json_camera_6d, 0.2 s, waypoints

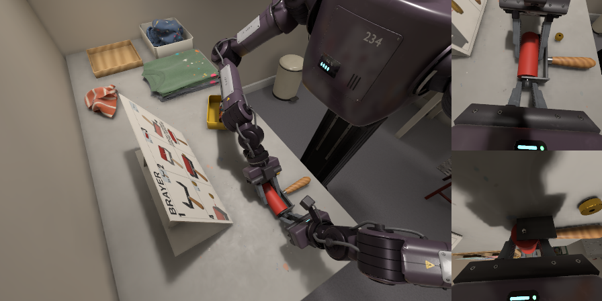R 147 150 690, 33 92 22, 87 -39 30, 43. L 189 208 643, -30 6 95, 87 -38 30, 20. Camera 669, 1 -58 -81
{"right": {"position": [0.147, 0.150, 0.690], "rotation": [-0.364, -0.091, 0.927, 0.870, -0.388, 0.303], "gripper": 0.043}, "left": {"position": [0.189, 0.208, 0.643], "rotation": [-0.384, -0.921, -0.061, 0.873, -0.383, 0.302], "gripper": 0.020}}

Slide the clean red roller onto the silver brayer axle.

{"right": {"position": [0.147, 0.150, 0.689], "rotation": [-0.363, -0.090, 0.927, 0.870, -0.388, 0.303], "gripper": 0.033}, "left": {"position": [0.186, 0.204, 0.646], "rotation": [-0.385, -0.921, -0.063, 0.872, -0.386, 0.302], "gripper": 0.000}}
